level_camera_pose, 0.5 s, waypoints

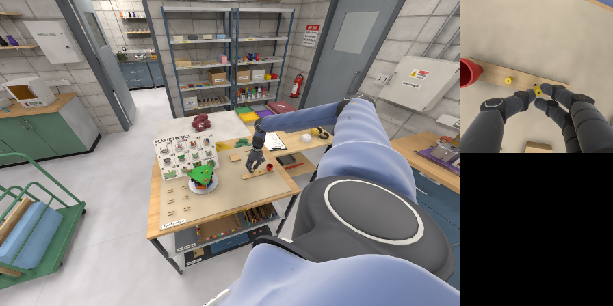R 166 820 772, -5 100 -3, -86 -6 -51, 1, tips 0 -12 176, 15 16 178, -15 7 176. Base. Camera 1752, 0 65 76, 100 0 0
R541705443495600497414494449001t500500500i500500500m500500500 B500500500

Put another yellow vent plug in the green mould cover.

R501689433492599493417489445000t500505498i500494498m500501500
